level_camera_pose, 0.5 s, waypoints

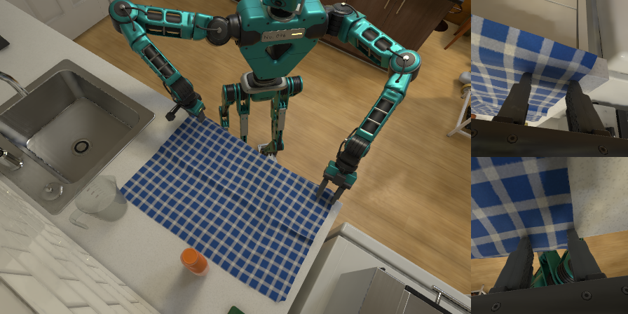R -120 916 647, 14 97 19, -82 0 57, 44. L 353 913 313, -28 81 -52, 87 -1 -48, 44. Camera 933, 3 89 45, 100 -4 0
R470729412514597519418500557044 L588728328472581448587499452044

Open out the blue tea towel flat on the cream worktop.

R466729406 L584729322472581449587500452044
